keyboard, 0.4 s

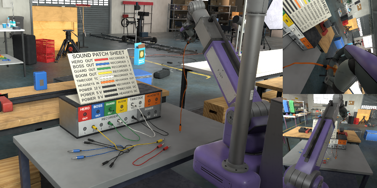R 269 194 1683, 37 89 25, -55 0 84, 0, tips 15 38 104, 20 57 104, 7 33 70, -8 29 64, -17 31 57. Base. Camera 751, 1 28 96, 100 -4 0

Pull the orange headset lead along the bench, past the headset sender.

> d42 f23 w27 k1 q1 j1 thumb 2 0 0
